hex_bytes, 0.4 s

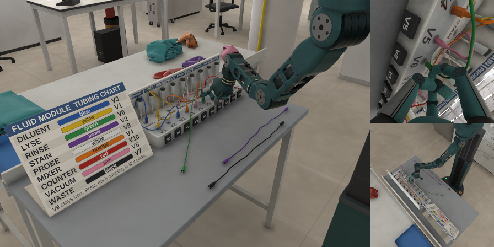R 90 652 1251, -59 63 51, -46 -78 42, 16, tips 0 30 106, 8 5 149, -8 5 149. Base. Camera 1625, 0 54 84, 100 0 0

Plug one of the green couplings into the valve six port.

7FC7D182380A806807FEF800800800800800800800800800800800800
